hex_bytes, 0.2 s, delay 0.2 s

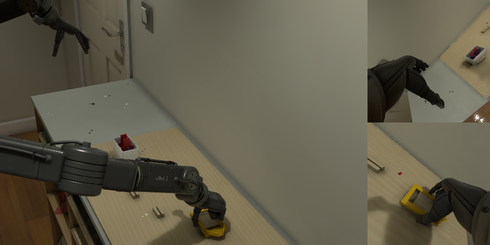R 73 873 1077, -5 99 9, 90 1 43, 42, tips 13 2 104, 12 77 105, 5 36 62, -8 34 55, -18 33 50. L -353 582 1540, 0 100 0, -95 0 -31, 81, tips 13 10 103, 18 -89 104, 3 -90 105, -11 -90 102, -24 -88 86. Base. Camera 1767, 0 48 88, 100 -1 0

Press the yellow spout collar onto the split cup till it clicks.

800800800800800800B8480889580280976A8018007FF7E48018037EE80B8007E7800800800800800800000800800800800800800800800800800800800800800800800800800
